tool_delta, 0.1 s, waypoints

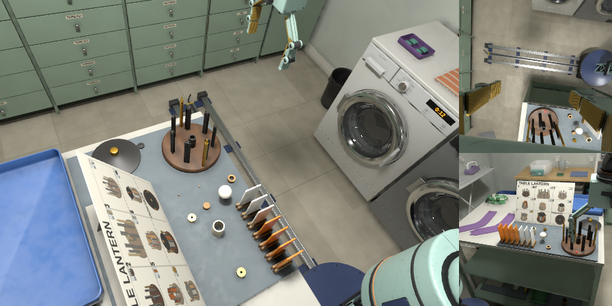R 207 589 814, 0 100 0, 48 0 -87, 176. Camera 1686, 12 82 56, 99 -15 0

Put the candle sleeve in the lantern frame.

R500500500500500500460
